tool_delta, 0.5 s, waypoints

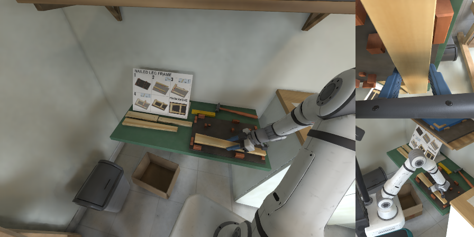R 285 627 386, -66 73 17, -24 1 -97, 42. Base. Head 29 47. Camera 1508, 0 73 68, 100 0 0

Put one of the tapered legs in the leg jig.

R506502510500502501491 B500500500 E501500
